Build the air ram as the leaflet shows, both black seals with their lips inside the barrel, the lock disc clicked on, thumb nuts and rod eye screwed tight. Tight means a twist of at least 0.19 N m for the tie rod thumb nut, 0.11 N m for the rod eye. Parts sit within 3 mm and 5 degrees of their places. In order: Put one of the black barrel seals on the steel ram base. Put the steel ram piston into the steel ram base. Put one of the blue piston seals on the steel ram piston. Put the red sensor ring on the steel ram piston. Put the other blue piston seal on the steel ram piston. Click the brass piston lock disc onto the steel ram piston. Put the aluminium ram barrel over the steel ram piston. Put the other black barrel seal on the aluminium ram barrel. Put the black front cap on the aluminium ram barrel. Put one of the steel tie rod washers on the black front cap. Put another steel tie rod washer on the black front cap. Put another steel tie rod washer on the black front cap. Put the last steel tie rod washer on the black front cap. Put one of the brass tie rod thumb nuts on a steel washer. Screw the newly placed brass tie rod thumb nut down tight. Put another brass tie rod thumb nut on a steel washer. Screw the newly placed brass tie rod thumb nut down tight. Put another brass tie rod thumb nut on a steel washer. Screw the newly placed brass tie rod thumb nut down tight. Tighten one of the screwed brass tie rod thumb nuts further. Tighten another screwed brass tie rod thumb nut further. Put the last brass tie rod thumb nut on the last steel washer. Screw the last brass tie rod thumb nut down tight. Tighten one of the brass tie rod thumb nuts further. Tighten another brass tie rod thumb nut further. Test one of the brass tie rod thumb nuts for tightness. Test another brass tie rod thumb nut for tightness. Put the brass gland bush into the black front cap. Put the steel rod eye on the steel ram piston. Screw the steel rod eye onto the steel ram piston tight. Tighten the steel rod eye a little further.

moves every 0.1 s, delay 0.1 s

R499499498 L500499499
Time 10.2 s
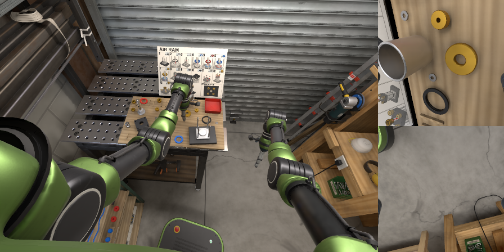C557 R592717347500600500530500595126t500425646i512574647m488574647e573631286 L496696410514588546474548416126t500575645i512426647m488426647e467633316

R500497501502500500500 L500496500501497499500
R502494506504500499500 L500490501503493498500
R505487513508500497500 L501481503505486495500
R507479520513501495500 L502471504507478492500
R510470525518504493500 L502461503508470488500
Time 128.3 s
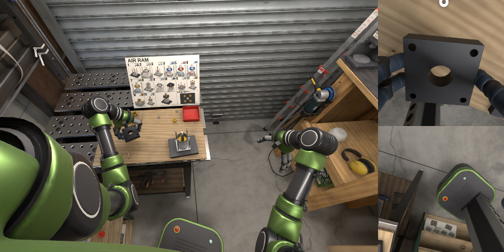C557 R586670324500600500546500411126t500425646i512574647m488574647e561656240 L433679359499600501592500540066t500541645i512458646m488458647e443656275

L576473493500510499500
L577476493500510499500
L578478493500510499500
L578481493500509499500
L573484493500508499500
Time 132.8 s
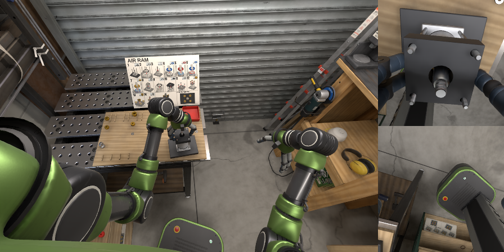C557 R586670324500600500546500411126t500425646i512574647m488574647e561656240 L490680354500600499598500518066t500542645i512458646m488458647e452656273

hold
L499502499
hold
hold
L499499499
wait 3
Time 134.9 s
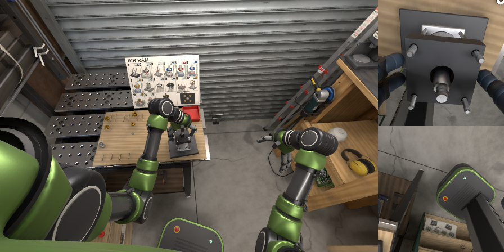C557 R586670324500600500546500411126t500425646i512574647m488574647e561656240 L490681354500600500598500518080t500549645i512453647m488452647e452656273

Lm500498500
L500499499
L500496499
L500490499
L500480499
L500472499
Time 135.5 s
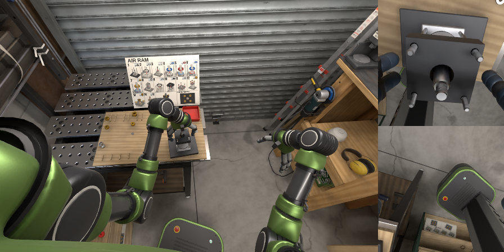C557 R586670324500600500546500411126t500425646i512574647m488574647e561656240 L490680354500600499598500518088t500553645i512448646m488448647e452656273

L500471499
L499476499
L499485499
hold
hold
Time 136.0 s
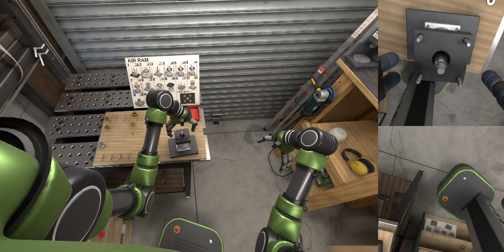C557 R586670324500600500546500411126t500425646i512574647m488574647e561656240 L490670354500600500598500518088t500553645i512448646m488448647e453655277

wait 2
Lt500501500i500498500m500498500
Lt500507502i500493501m500492501
Lt500513502i500488501m500487501
Lt500517501i500486501m500486501
Li500486500m500486499
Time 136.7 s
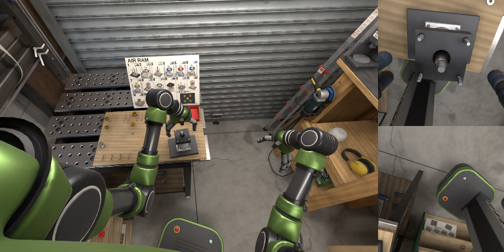C557 R586670324500600500546500411126t500425646i512574647m488574647e561656240 L490670354500600500598500518114t500566647i512436648m488435648e454655277

Lt500509499i500490499
Lt500504499m500495499
Lt500502499
Lt500500499i500501500m500501500
L496498500t500491500i500509500m500509500
L489496502t500488500i500511500m500512500
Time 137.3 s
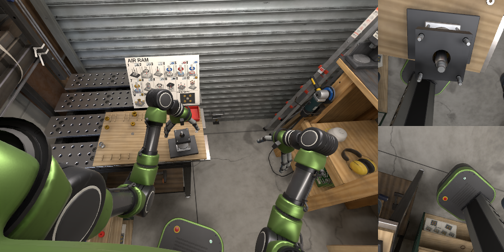C557 R586670324500600500546500411126t500425646i512574647m488574647e561656240 L490670354500600500598500518126t500575646i512427647m488426647e454655277

L477497506500499500500t500489499i500510499m500511499
L463501510500497500500t500490499i500510499m500511499
L449507514500495500500t500489500i500511500m500511500
L438513517500494501500t500488500i500512500m500512500
L432518519500493501500t500488500i500512500m500513498
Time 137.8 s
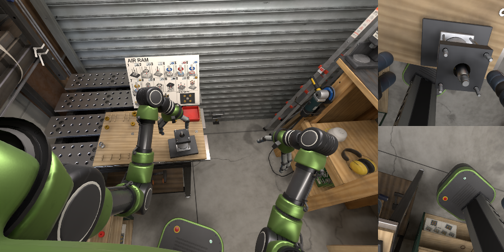C557 R586670324500600500546500411126t500425646i512574647m488574647e561656240 L476670358501600500598500522092t500555646i512446647m488447647e450655279

L430522519500492501500t500488495i500512495m500512494
L430524520501492500500t500488490i500512490m500513487
L431527519501492501500t500487485i500513485m500512486
L432530519501492501500t500489489i500511489m500511491
L434534518500491501500t500489494i500510494m500510496
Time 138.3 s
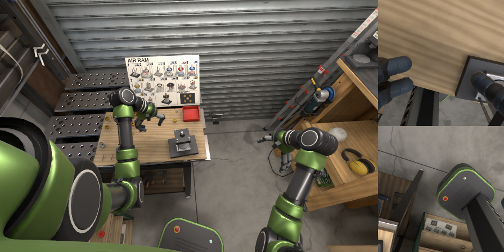C557 R586670324500600500546500411126t500425646i512574647m488574647e561656240 L450679366501600500595499531054t500537636i512465637m488467634e445654281

L438537518500492501500t500490498i500510498m500510499
L443541516500493501500t500492499m500506499
L454541513501494501500t500494500i500505500m500505500
L466539509501495501500t500495500i500505500m500504500
L479533505t500496498i500503499m500503499
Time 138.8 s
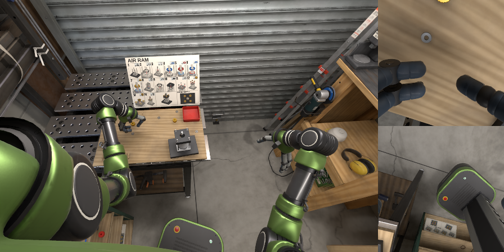C557 R586670324500600500546500411126t500425646i512574647m488574647e562656239 L424696374501600499591500542027t500523630i512478631m488479630e437652287

L489525502501498501500t500498500i500503500m500502500
L496515500t500496498i500503499m500503499
L500507499t500500501i500501500m500500501
Lm500500501
hold
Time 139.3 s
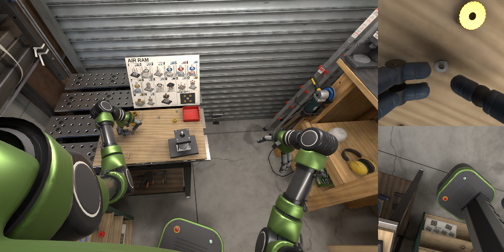C557 R586670324500600500546500411126t500425646i512574647m488574647e562656239 L418706376500600500589500545018t500518629i512483630m488482630e435651288

hold
L500499499
hold
L500500499
L500502499
L501504499
L501506499
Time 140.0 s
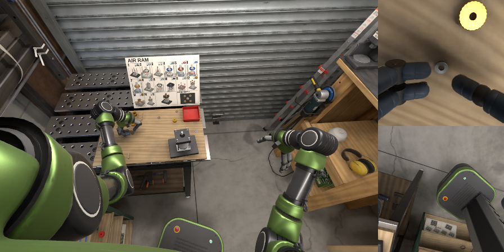C557 R586670324500600500546500411126t500425646i512574647m488574647e562656240 L418707376500600500589500545020t500519630i512482630m488482631e435651288

L501506499
L501506499
L501506499
L500506499
L500506499
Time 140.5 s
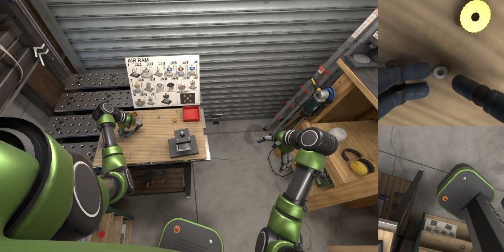C557 R586670324500600500546500411126t500425646i512574647m488574647e562656240 L418710376500600500589500545020t500519630i512482630m488482631e435651288

L500505499
L500505499
L500505499
L500504499
L500499499
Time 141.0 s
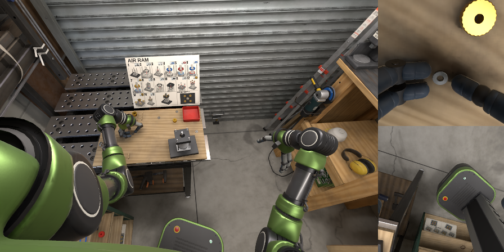C557 R586670324500600500546500411126t500425646i512574647m488574647e562656240 L418712376500600500589500545019t500519629i512482630m488482631e435651288

hold
hold
hold
Lt500501500
L501499498
Lt500495500i500504500m500506499
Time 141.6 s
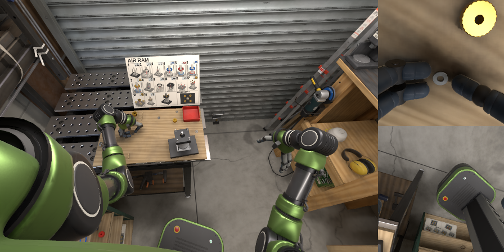C557 R586670324500600500546500411126t500425646i512574647m488574647e562656240 L418712376500600500589500545020t500519629i512482630m488482631e435651288

L501499498t500495500
L501499498t500495500i500505500m500505500
Lt500495500i500505500m500505500
Lt500495500i500505500m500505500
Lt500495500i500505500m500505500
